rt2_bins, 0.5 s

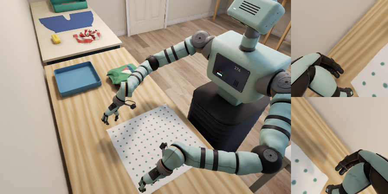R 649 -222 75, 5 0 -100, 100 -1 5, 34, tips 13 16 104, 17 62 106, 3 62 105. L 656 158 77, 6 0 -100, -100 3 -6, 34, tips 13 -16 104, 18 -63 105, 3 -63 105. Base. Camera 826 392 851, -39 -61 -69, -85 53 1

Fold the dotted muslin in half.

0 129 129 122 129 130 127 148 128 128 128 128 128 128 128 128 128 129 128 122 128 129 129 146 128 128 128 128 128 128 128 128 128 128 128 128
